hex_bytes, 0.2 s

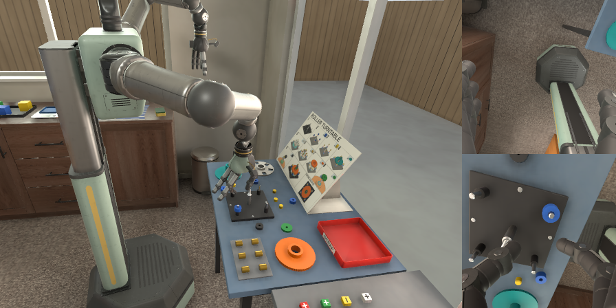R 58 581 793, 1 100 0, -88 1 -47, 38, tips 0 -29 145, 23 96 135, 0 27 146, -23 96 135. L -139 280 1365, 0 100 0, 34 0 -94, 126, tips 0 76 145, 23 -74 147, 0 -74 147, -23 -74 147. Base. Camera 696, 2 48 88, 100 -4 0

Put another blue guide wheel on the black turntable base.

6A666E8118087FC859B268008008008008267E08008008008008267E08047FC802800800800000800800800800800800800800800800800800800800800
